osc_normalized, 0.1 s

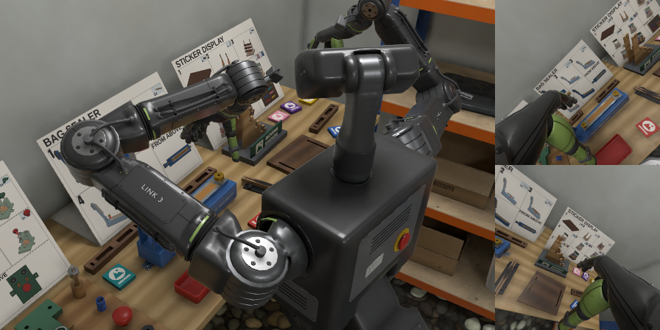R 393 -428 329, 0 0 -100, 100 0 0, 96, tips 15 -12 123, 24 105 124, 6 106 125, -10 40 67, -22 39 60. L 363 -3 304, 0 0 -100, -100 0 0, 96, tips 15 12 123, 21 -106 124, 4 -106 125, -13 -107 122, -28 -104 102. Base. Camera -331 611 946, 56 -57 -60, -71 -70 0

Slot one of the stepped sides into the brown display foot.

[-0.003, 0.000, 0.001, 0.000, 0.000, 0.000, -1.00, 0.000, 0.000, 0.000, 0.000, 0.000, 0.000, 0.000, 0.000, 0.000, 0.000, 0.000, 0.000, 0.000, 0.000, 0.000, -0.003, 0.000, 0.001, 0.000, 0.000, 0.000, -1.00, 0.000, 0.000, 0.000, 0.000, 0.000, 0.000, 0.000, 0.000, 0.000, 0.000, 0.000, 0.000, 0.000, 0.000, 0.000, 0.063, 0.017, -0.036]
